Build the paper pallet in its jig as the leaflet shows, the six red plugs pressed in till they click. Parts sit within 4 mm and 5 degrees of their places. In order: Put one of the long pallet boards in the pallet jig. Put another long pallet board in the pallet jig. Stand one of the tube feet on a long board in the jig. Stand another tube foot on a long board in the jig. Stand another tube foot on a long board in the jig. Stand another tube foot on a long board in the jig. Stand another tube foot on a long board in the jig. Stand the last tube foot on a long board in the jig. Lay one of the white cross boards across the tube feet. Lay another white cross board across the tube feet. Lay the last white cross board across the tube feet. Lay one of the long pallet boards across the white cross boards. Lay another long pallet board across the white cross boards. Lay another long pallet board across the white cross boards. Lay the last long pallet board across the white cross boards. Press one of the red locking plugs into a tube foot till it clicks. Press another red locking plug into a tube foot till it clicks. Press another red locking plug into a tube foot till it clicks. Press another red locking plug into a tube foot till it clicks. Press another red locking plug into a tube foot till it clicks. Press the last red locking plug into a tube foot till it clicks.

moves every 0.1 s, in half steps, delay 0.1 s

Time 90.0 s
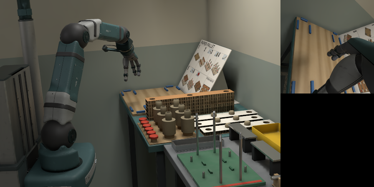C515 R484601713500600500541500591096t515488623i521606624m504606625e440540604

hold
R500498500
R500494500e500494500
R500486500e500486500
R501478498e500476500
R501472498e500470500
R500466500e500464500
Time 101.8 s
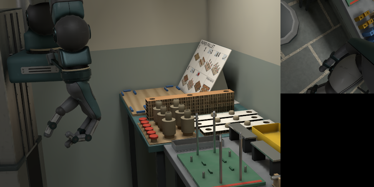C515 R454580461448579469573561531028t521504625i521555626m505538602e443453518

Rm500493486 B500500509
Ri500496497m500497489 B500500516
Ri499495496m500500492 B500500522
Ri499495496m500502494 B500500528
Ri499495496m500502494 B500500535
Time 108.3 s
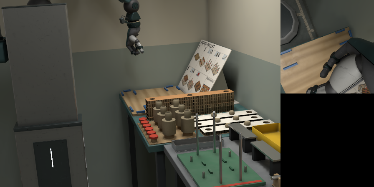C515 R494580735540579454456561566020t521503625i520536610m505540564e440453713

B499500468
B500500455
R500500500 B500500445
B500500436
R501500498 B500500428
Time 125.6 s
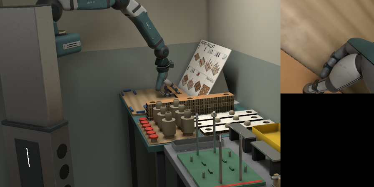C515 R533638759562578509422562490013t522511627i520537610m505540564e474511730

R501404494500506500500
R504384482500516500500
R510404451500540502500
R514440419499564504500
R521472398499582504500
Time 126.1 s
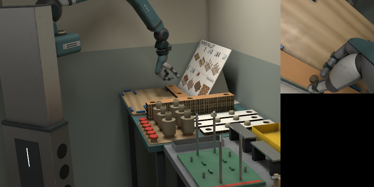C515 R534615749562578493422562511013t522511627i520537610m505540564e473491723

R528488391499588504500
R533498385499592504500
R539502382499592504500
R544504381500592502500
R545506383500588502500
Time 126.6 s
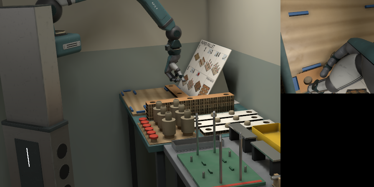C515 R541614721539580454448560561013t522511627i520537610m505540564e479491711

R540516396500576502500
R531528417500560502500
R518538456500534500500
R508540485500512500500
R500526502
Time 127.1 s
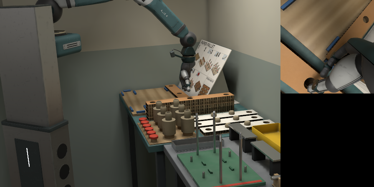C515 R548621700510580441485560578013t522511627i520537610m505540564e485502698

R498510502
R500500500
hold
R502502500
R502512502
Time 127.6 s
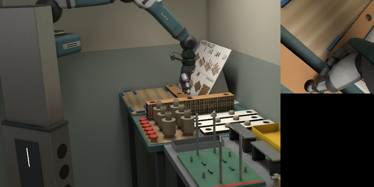C515 R548623700510580441485560578013t522511627i520537610m505540564e486505698

R502522502
R500528502
R502526502
R500518500
R502508498
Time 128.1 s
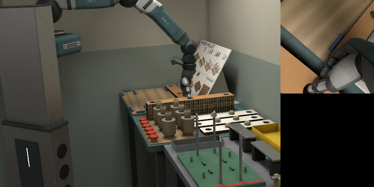C515 R548629700510580441485560578013t522510627i520537610m505540564e487510698

R501502496t501500500
R501500496t503500499i500500499
Ri500499499
Rt502499500
Rt501499500i500498499
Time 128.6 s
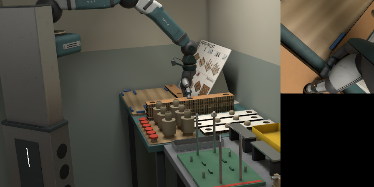C515 R549629700510580441485560578014t525509627i520536609m505540564e487511698

Rt500499500
Rt498494499i499500500
Rt495499500i500501501
Rt494510500
Rt495509501
Rt497508500
Rt498508500
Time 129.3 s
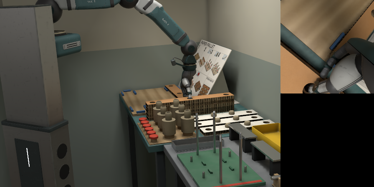C515 R549629700510580441485560578012t519511627i520537610m505540564e487510698

Rt498508500
Ri500499499
R500502500t498508500
Ri500498498
Ri500497498
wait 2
R500498500
R498492500
R486474496
R471454492
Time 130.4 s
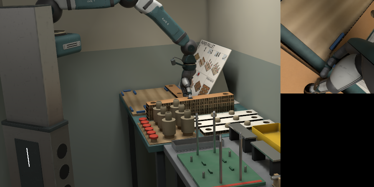C515 R548628699510580441485560578011t517513627i520537610m505540564e486507698

R440436484500502500500
R413428483500500500500
R398434509500484500500
R398448541500462502500
R410470569499446504500
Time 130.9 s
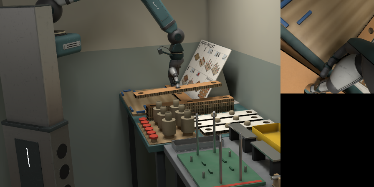C515 R532613698513580441483560578011t517513627i520537610m505540564e480485697

R425490583499438504500
R428500586499434504500
R427502583499434504500
R421500579500434502500
R418498576500434502500
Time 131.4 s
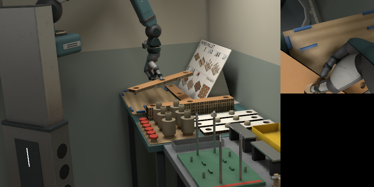C515 R510610720543580459440559554010t517513627i520537610m505540564e468472714

R410498571500434502500
R404498570500434502500
R398500568500434502500
R399508562500436502500
R411538547500444502500
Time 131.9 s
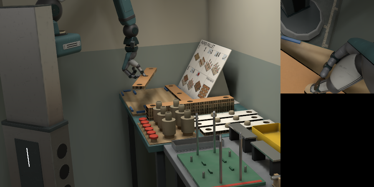C515 R486610740558581490419558510010t517513627i520537610m505540564e455468728

R431568535500456502500
R461586519500474502500
R489588509500490500500
R500572500
R500554498
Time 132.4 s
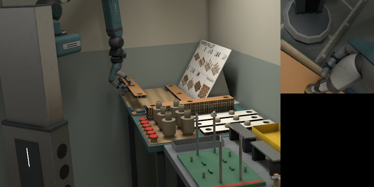C515 R474628748557582505419558488010t517513627i520537610m505540564e456483740

R500528498
R500510500
hold
hold
R502506500502500498500
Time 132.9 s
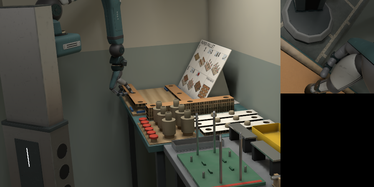C515 R474633748558582505419558488010t517513627i520537610m505540564e457487741

R504514501504502497500
R506522499
R504528501
R502526500
R498520500
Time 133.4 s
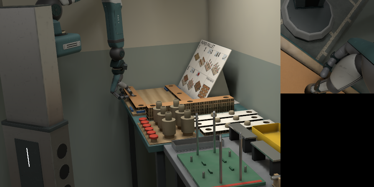C515 R475639748559581506420559490010t517513627i520537610m505540564e459492742

R498510500
R496506501
R496504501
R498506502
hold
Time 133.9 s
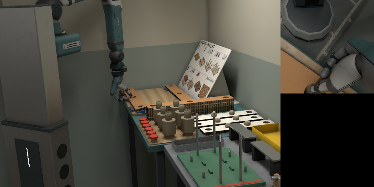C515 R475640748559580506420559490011t518512627i520536609m505540564e459494743

Rt502508500i500501501
Rt503508500i500503502
Rt504508500
R498502498
R494502497i500499500
R492502497500498500500t501507500i500498499
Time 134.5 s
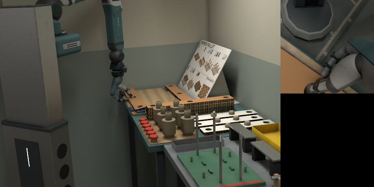C515 R475641748559580506420560490011t520513627i520538611m505540564e459494743

R496502498t500507500i500497498
Rt498507500i500497497
Rt497507500
hold
Rt497508500
hold
Rt502498499i500499500
Rt505495500i500498500
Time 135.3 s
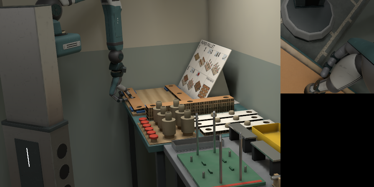C515 R474641748559580507420560490011t519513627i520537610m505540564e459494743

Rt505492499
Rt505492499
Rt502492499
Rt500493499i500501500
Rt498493499
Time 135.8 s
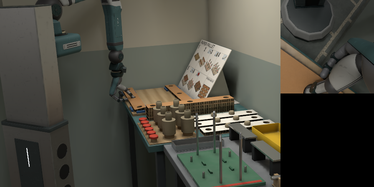C515 R474641748559580507420560490021t524502626i520536610m505540564e459494743

Rt498493499
Rt498494499
Rt498499499
Rt498499500
Rt498499499
